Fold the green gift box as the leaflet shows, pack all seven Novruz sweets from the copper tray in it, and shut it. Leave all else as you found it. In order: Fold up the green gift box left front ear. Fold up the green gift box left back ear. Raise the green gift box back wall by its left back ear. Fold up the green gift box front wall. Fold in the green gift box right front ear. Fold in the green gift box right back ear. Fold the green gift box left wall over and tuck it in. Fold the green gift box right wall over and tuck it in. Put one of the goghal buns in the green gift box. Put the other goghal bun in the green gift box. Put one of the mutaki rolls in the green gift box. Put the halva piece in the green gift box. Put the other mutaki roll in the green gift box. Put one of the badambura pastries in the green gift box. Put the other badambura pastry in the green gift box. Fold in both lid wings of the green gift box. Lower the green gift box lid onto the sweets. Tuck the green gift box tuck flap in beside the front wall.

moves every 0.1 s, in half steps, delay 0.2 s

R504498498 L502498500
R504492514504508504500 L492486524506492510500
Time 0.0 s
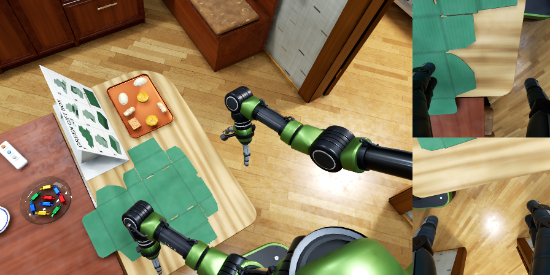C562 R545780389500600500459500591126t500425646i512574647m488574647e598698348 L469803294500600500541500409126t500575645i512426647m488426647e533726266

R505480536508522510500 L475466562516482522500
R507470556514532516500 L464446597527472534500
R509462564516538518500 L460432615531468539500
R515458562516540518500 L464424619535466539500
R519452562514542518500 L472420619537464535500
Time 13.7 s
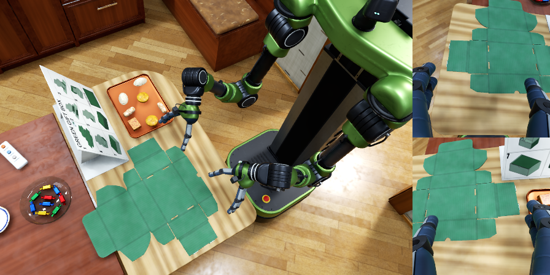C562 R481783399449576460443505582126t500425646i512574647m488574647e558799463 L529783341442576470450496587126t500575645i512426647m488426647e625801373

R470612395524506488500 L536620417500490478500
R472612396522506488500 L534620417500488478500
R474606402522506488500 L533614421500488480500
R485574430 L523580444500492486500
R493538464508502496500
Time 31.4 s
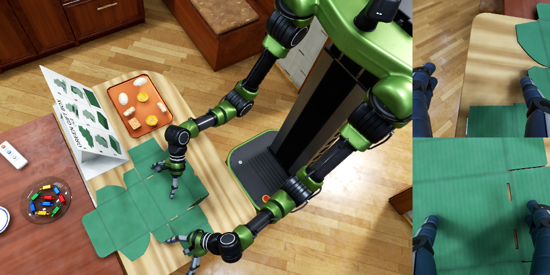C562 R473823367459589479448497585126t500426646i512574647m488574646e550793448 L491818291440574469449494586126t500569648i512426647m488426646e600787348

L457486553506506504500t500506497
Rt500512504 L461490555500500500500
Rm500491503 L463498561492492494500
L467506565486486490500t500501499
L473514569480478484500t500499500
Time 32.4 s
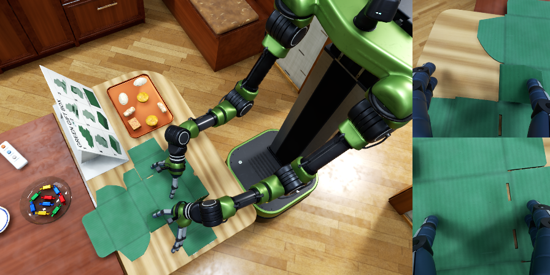C562 R473823367459589479448496585126t500425646i512574647m488573647e550793448 L479818314448574457441505581126t500578644i512426647m488426646e594788359

Rm500493503 L498508502t500498501
Rm500493502 Lt500498501
hold
Rm500494502 Lt500498501
L482494506510506496500t500498501
L458474517526516492500t500497501i500501500m500501500
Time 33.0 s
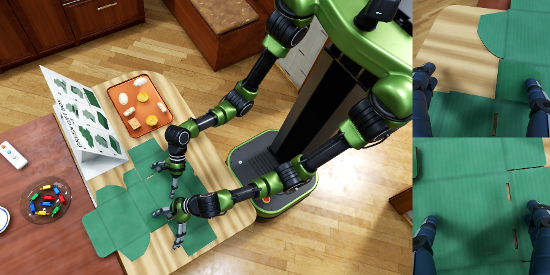C562 R473823367459589479448496585126t500425646i512574647m488573647e550793448 L478820316452573452437509577126t500576645i512426647m488426646e595789362

Rm500494502 L450464519528518491500t500491500i500509500m500510500
L464470513520514496500t500489499i500512500m500512500
Lt500490499i500511500m500511500
Rm500495502 Lt500490499i500511499m500511499
Lt500489500i500511500m500511500
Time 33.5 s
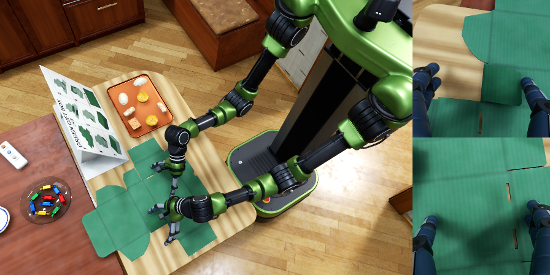C562 R473823367459589479448496585126t500425646i512574647m488573647e550793448 L472816319451580466444501583116t500567646i512434647m488435647e587783358

Rt500510504 Lt500488500i500511500m500512500
Lt500488500i500512500m500513500
Lt500488500i500512500m500512500
Rm500496502 Lt500488500i500512500m500512500
Lt500488500i500512500m500512500
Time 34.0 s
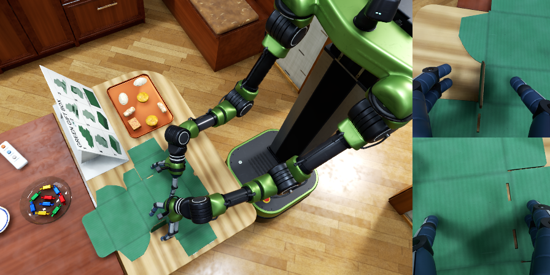C562 R473823367459589479448496585126t500425646i512574647m488573647e550793448 L472815319450581468445500584083t500551646i512450647m488451647e587782357

Lt500488500i500512500m500512500
Lt500488500i500512500m500512500
Rm500497501 Lt500488500i500512500m500512500
Rt500510503 Lt500488500i500512500m500512500
Lt500487500i500512500m500512500
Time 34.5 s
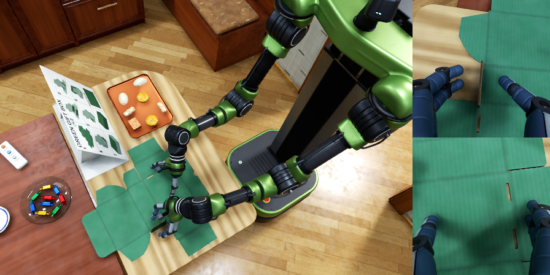C562 R473823367459589479448496585126t500425646i512574647m488573647e550793448 L472815319450581468445500584048t500533646i512468647m488469647e587782357

Lt500487500i500512500m500512500
Rm500497501 Lt500497499i500502499m500502499
Rt500509504 Lt500491497i500508498m500508498
Rm500497501 Lt500498500i500501500m500501500
Lt500491497i500507498m500507498
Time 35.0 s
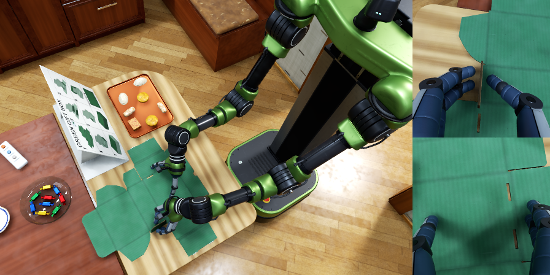C562 R473823367459589479448496585126t500426645i512574647m488573647e550793448 L472815319450581468445500584015t500516646i512483647m488484647e587782357

Rm500498501 Lt500487495i500510497m500510497
Lt500499500i500501500m500501500
Lt500497499i500503499m500503499
Rt500509503 Lt500493497i500506498m500507498
Rm500499500 Lt500488494i500510496m500510496
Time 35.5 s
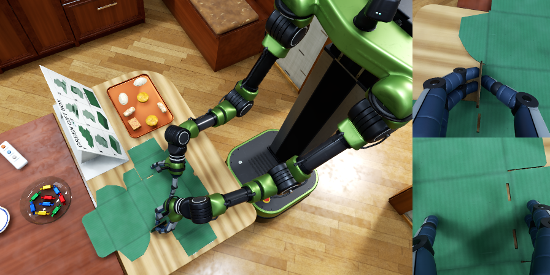C562 R473823367459589479448496585126t500425646i512574647m488573647e550793448 L472815319450581468445500584002t500508643i512489645m488490645e587782357

hold
Lt500488494i500510496m500510496
hold
R500530506t500508503m500499501
R500514508 Lm500510496
R500498508
R500484506
R508478496 L508502490
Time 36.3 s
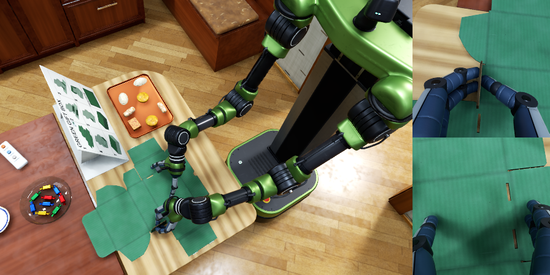C562 R472823367460589480448496586126t500425645i512574647m488573647e550793448 L472816319451581468445500583000t500506642i512491644m488492645e587782357

R520482476m500501500 L520502476
R531488459t500497499m500501499 L531502461
R535494451t500493498 L535500453
R535498449 L535498451
R535498449t500495498m500501500 L535498449
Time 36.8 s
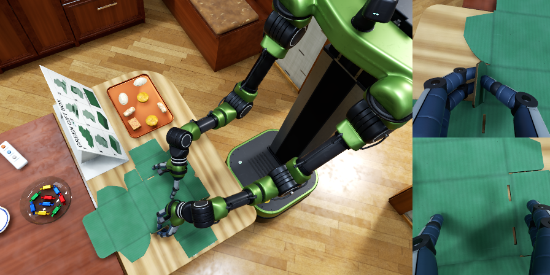C562 R475820364459590483449492585125t500431648i512574647m488573647e550792446 L474816315451581468445500583000t500506642i512490645m488493645e588783357

R529504461t500498499 L527500461i500512495
R520514476 L518500478
R508522492
R502526500
R500528502
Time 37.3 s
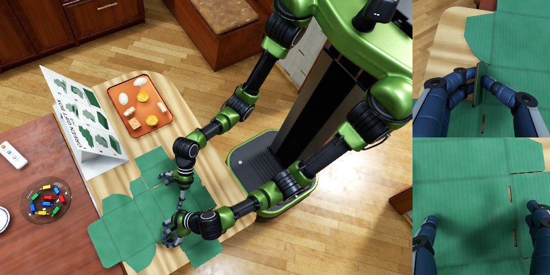C562 R481822355458589484449492585126t500425646i512574647m488574647e551791442 L480816307450581468445500584000t500506642i512490645m488493645e591784353

R502536502
R502540500
hold
Rt500502501 L500502498
hold
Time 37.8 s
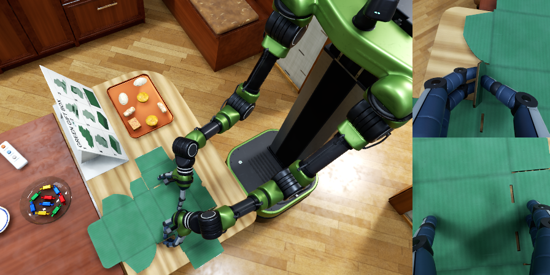C562 R481823355459589479448496585126t500424645i512574647m488575646e552792443 L480816307450581467445500584000t500506642i512490645m488492645e591784353

hold
Rm500498501 L502500500
Rm500497501 L506492514500502500500
Rt500502500 L515484528498506502500
Rm500496501 L529480537
L543484537t500488495m500511495
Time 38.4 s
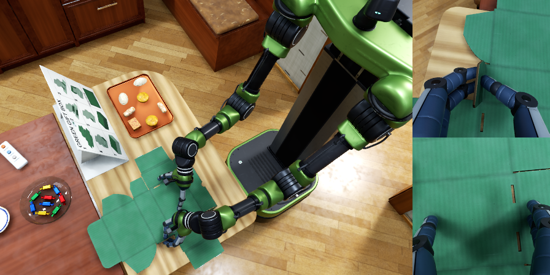C562 R481823355460589479448497585126t500425646i512574647m488576646e551792443 L480815308450581467445500584000t500506642i512490645m488492645e591784353

Rm500495502 L555494537
Rm500494502 L559504537
Rm500494503 L555516537
Rt500502502m500493503 L549524533t500486493i500510496m500512494
L538530525
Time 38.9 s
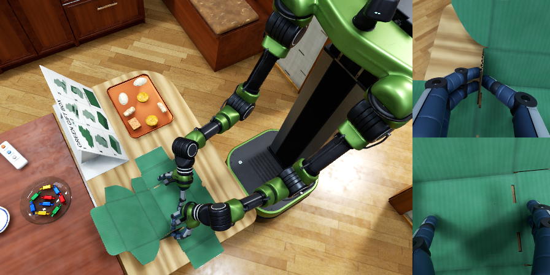C562 R481824355460589479448497585126t500425645i512574647m488576645e551792443 L488812314448579467447500585000t500507643i512492644m488492645e599790358

Rm500492503 L530530519
L522524514502500500500
Rm500492503 L514516508500500502500
hold
Rm500491504 Li500509497m500513494
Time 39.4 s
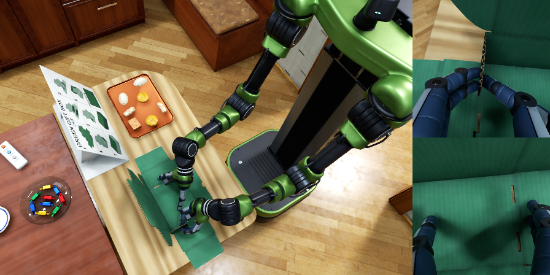C562 R481823355460589479448497585126t500424645i512574647m488576646e551791443 L496817319448579467447500585000t500507643i512492644m488492645e607794363

L504506502
Rt500503501
hold
Rm500490503
L504508502t500480488i500514494m500519490
